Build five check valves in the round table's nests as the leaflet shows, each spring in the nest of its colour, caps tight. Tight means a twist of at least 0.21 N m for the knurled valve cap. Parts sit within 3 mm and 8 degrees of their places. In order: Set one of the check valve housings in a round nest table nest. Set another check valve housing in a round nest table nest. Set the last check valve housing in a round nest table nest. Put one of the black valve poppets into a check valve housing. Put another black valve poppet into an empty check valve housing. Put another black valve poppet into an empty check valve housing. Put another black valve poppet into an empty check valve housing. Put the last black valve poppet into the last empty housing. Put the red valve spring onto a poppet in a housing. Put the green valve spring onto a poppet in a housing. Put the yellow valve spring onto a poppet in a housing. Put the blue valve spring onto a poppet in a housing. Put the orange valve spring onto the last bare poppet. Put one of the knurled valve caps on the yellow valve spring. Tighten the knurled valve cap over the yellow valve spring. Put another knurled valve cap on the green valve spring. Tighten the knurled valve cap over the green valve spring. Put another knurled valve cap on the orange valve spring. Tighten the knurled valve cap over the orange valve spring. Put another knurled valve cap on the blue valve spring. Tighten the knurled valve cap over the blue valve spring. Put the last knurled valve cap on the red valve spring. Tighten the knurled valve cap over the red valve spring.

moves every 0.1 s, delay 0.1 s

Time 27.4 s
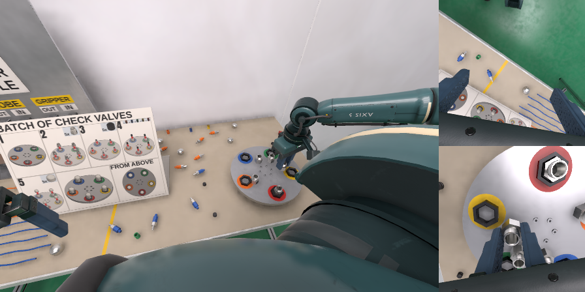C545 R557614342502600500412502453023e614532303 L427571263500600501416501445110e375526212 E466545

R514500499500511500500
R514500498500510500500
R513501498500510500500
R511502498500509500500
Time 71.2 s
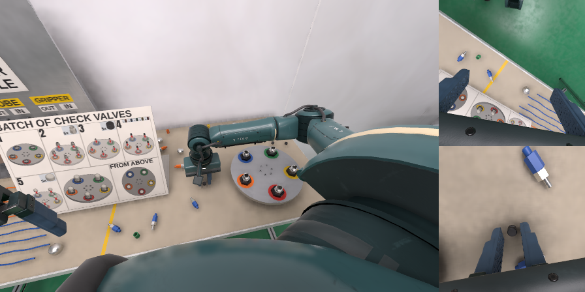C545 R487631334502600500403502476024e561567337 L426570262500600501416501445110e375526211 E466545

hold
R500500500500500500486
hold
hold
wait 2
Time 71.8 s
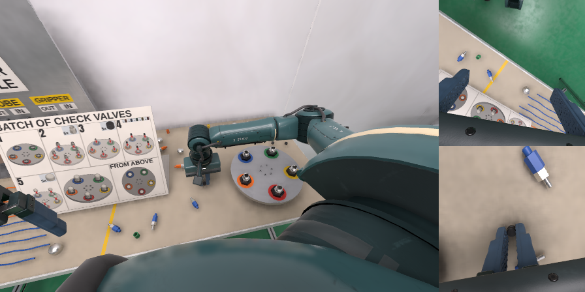C545 R487631334502600500403502476012e561567337 L426570262500600501416501445110e375526211 E466545

hold
R500496500500500500497
R500491500
R501484501
R504479502
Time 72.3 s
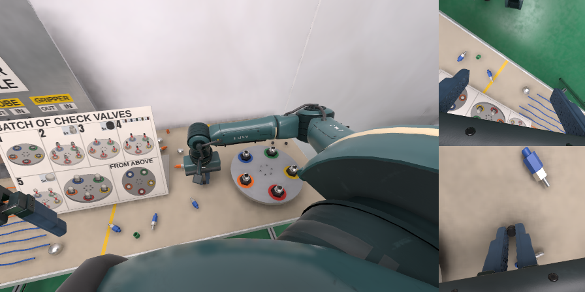C545 R487628334502600500403502476012e561567337 L426570262500600501416501445110e375526211 E466545

R509475505
R513472508
R516472510
R518473511
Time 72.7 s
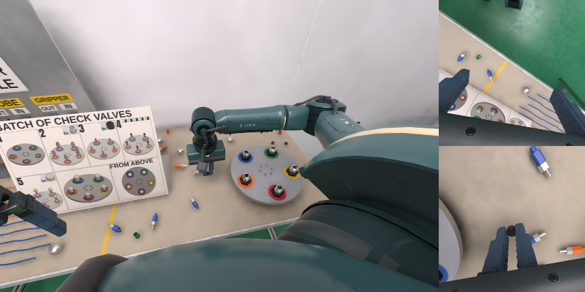C545 R490618336502600500403502477012e565562338 L426570262500600501416501445110e375526211 E466545

R522480513
R526488515
R529495517500499500500
R531498519
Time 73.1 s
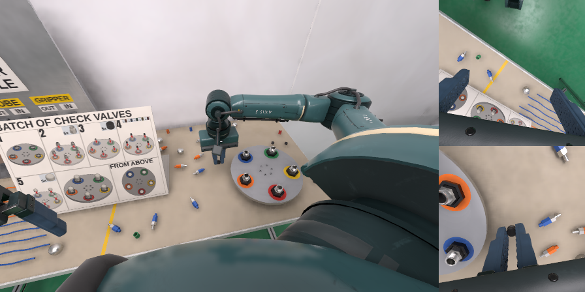C545 R501609343502600500403502476012e575556336 L426570262500600501416501445110e375526211 E466545

R531500520
R531500520
R531501520
R531501519
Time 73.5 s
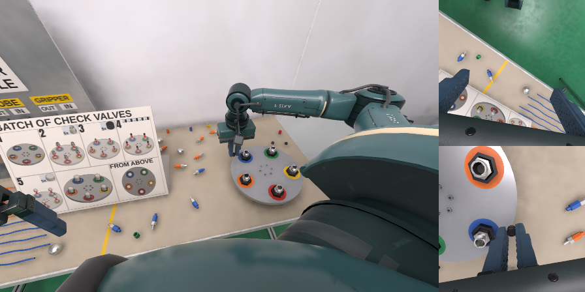C545 R515609352501600500403501476012e586552331 L426570262500600501416501445110e375526211 E466545

R527501517
R521502513
R512504507
R504505503
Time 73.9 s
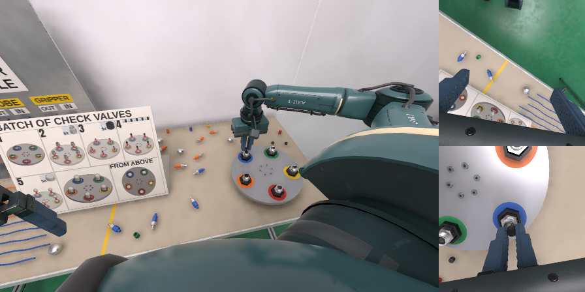C545 R525610358501600500403501476012e593549326 L426570262500600501416501445110e375526211 E466545

R500504501
hold
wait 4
R500501499
hold
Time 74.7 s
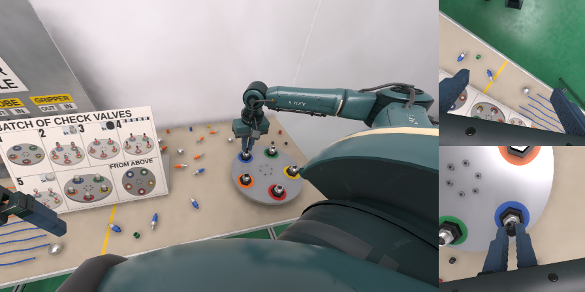C545 R526611359502600500403502476012e593549326 L426570262500600501416501445110e375526211 E466545

R500502499
hold
R500502500
R500502500
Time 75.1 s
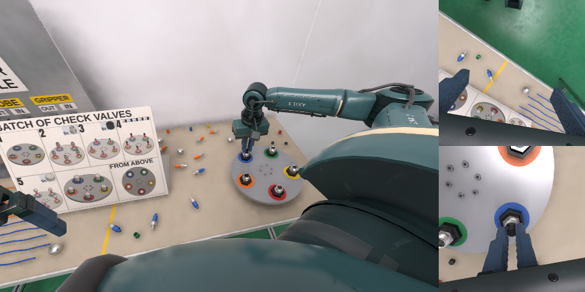C545 R526612358502600500403502476012e593549326 L426570262500600501416501445110e375526211 E466545

R500503500
R499503500
hold
R500502500
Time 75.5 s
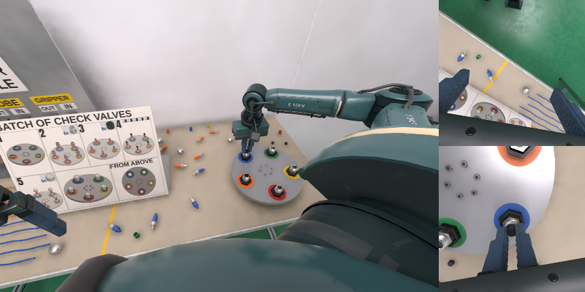C545 R526613358502600500403502476012e593550326 L426570262500600501416501445110e375526211 E466545

hold
hold
hold
R500500500500500500510
hold
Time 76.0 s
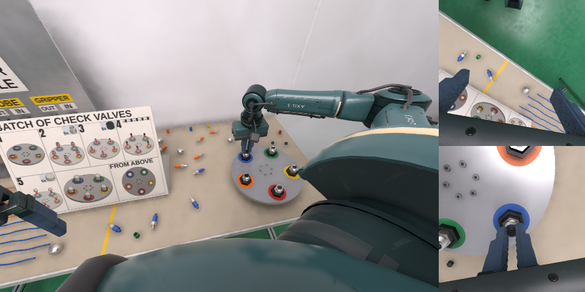C545 R526613358502600500403502476012e593550326 L426570262500600501416501445110e375526211 E466545

hold
hold
hold
hold
R501495500
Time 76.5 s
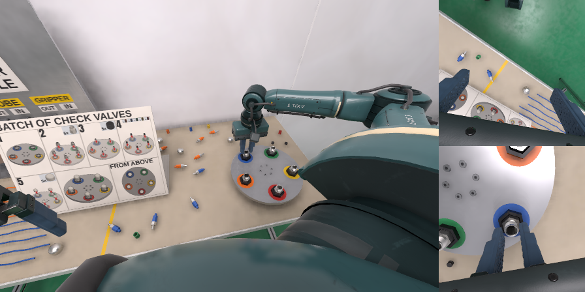C545 R526613358502600500403502476022e593550326 L426570262500600501416501445110e375526211 E466545

R502491502
R510493509500503500500
R519497516500505500500
R526499521500507500500
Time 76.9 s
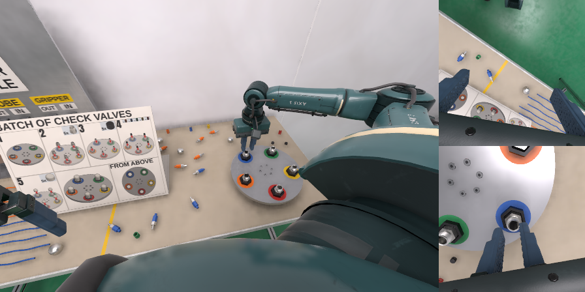C545 R527611360502600500403502477022e594549326 L426570262500600501416501445110e375526211 E466545

R527500523500507500500
R528501524500508500500
R528502524500508500500
R528502524500507500500
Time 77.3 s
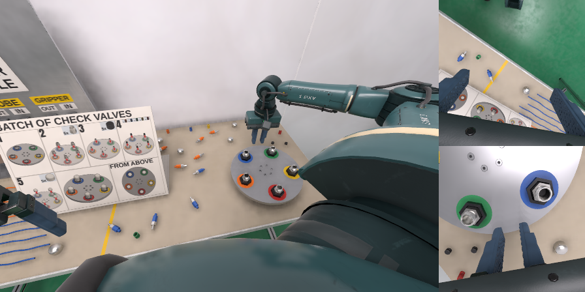C545 R539611370501600500401501488022e597547323 L426570262500600501416501445110e375526211 E466545

R528503524500507500500
R526509522500507500500
R524516520501506500500
R523521519501505500500e496501504
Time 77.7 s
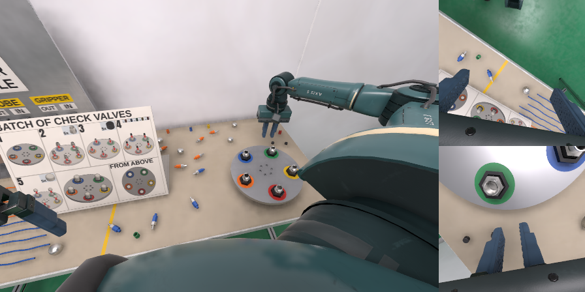C545 R551613380501600499400501499022e598547322 L426570262500600501416501445110e375526211 E466545

R521523517500504500500
R516522514500503500500
R511520509501502499500
R505513505
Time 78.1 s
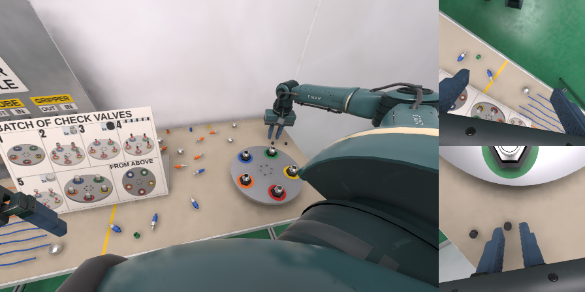C545 R559622386501600499400501505022e596549324 L426570262500600501416501445110e375526211 E466545

R502509501
R501505500500500500500
R500501500
hold
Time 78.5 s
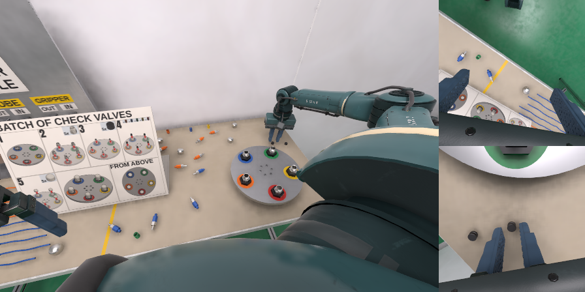C545 R561627388501600500400501506022e595550325 L426570262500600501416501445110e375526211 E466545

hold
R500500500
R500501500
R500502501
R500504501
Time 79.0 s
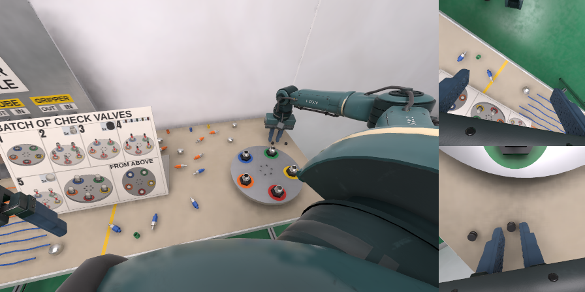C545 R561627388501600500400501506022e595550325 L426570262500600501416501445110e375526211 E466545

R500505501
R501505500
R501504500
R500504500
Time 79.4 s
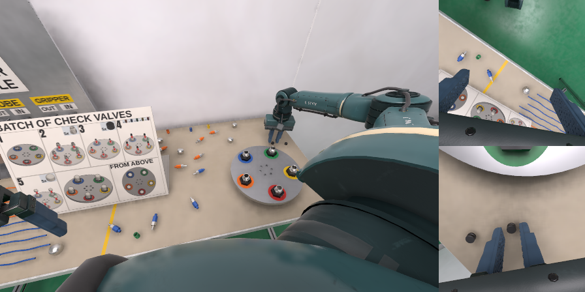C545 R561629389501600500400501506022e594551325 L426570262500600501416501445110e375526211 E466545

R500505500
R500504500
R500502500
R500501500
